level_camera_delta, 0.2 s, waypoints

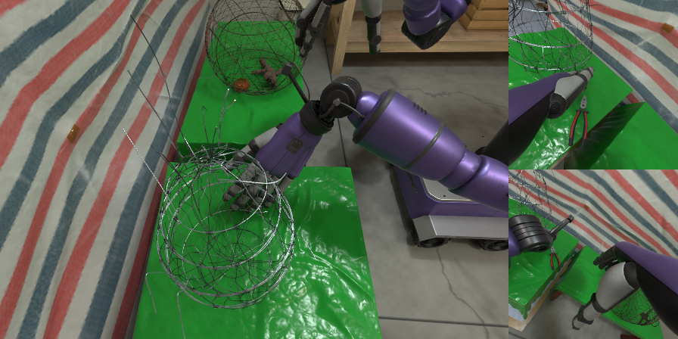R 223 410 785, 0 100 0, -100 0 7, 168, tips 26 -18 216, 37 182 218, 7 183 219, -22 184 213, -49 181 180. L -34 652 619, -42 67 61, 47 -41 78, 51, tips 97 -182 130, 47 -251 169, 8 -267 179, -31 -254 170, -70 -215 149. Camera 762, -4 77 64, 100 5 0

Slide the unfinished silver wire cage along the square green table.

R500499500500500500500 L500499493499500501501t500500500i500500500m500498499r500500500l500500500
